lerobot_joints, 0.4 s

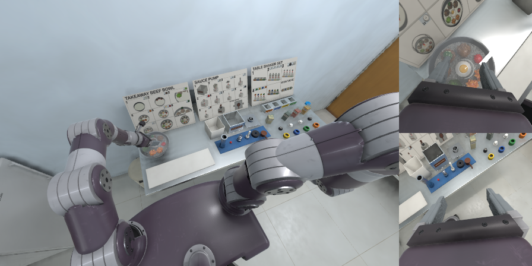R joints 111 7 26 130 78 42 25, 103 -492 301, 58 -32 -75, -48 -88 1, 94. L joints -3 52 31 72 83 29 46, 558 56 110, 29 -50 -82, -86 -50 0, 70. Torso joints 880. Base. Camera 7 -29 885, 52 -21 -83, -38 -92 0
{"right_j1.pos": 111.1, "right_j2.pos": 6.7, "right_j3.pos": 26.0, "right_j4.pos": 130.0, "right_j5.pos": 78.4, "right_j6.pos": 42.4, "right_j7.pos": 25.3, "right_grip.pos": 100, "left_j1.pos": -2.8, "left_j2.pos": 52.3, "left_j3.pos": 31.1, "left_j4.pos": 71.7, "left_j5.pos": 83.2, "left_j6.pos": 29.1, "left_j7.pos": 46.2, "left_grip.pos": 74, "t1.pos": 880.3, "forward.pos": 0.0, "left.pos": 0.0, "turn_left.pos": 0.0}

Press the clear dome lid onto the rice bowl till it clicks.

{"right_j1.pos": 111.1, "right_j2.pos": 6.8, "right_j3.pos": 26.0, "right_j4.pos": 130.0, "right_j5.pos": 78.4, "right_j6.pos": 42.5, "right_j7.pos": 25.3, "right_grip.pos": 100, "left_j1.pos": -2.5, "left_j2.pos": 46.3, "left_j3.pos": 31.0, "left_j4.pos": 76.9, "left_j5.pos": 81.4, "left_j6.pos": 29.3, "left_j7.pos": 47.9, "left_grip.pos": 74, "t1.pos": 880.4, "forward.pos": -0.1, "left.pos": 0.0, "turn_left.pos": 0.0}
